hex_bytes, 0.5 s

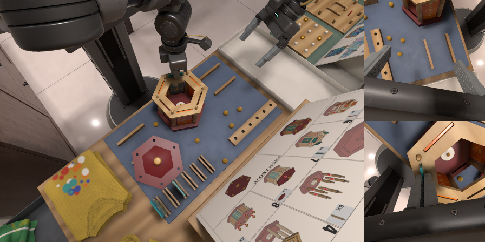R -24 535 379, -1 100 -1, 20 -1 -98, 3. L 210 474 420, -50 83 -24, -26 13 96, 110. Base. Camera 703, -1 93 36, 100 1 0

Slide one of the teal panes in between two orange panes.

80680281C80180A7F6FFF800800800800800800003800800800
